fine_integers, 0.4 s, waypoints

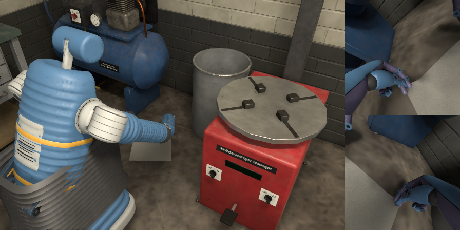R 932 35 26, -3 -2 -100, 85 52 -4, 0, tips 15 42 143, 25 46 142, 6 43 141, -9 32 70. L 809 247 28, -3 -2 -100, -87 -49 4, 0, tips 16 -53 142, 24 -43 142, 5 -35 136, -9 -31 70. Camera -512 -952 1584, 66 43 -62, 54 -84 -1
93169,3510,2560,-15295,-27232,598,0,1535,4242,14263,2460,4581,14249,584,4318,14054,-869,3192,6993,80852,24740,2760,26772,-15749,-277,0,1569,-5276,14150,2394,-4294,14151,524,-3543,13570,-878,-3144,7011

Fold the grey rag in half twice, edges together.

92587,3397,2574,-15116,-27331,626,3475,1465,1572,14451,2483,6624,14298,638,6535,14190,-868,3195,6952,80435,24221,2734,26933,-15441,-288,3252,1468,-1629,14443,2390,-6534,14248,624,-6141,14147,-878,-3130,6960
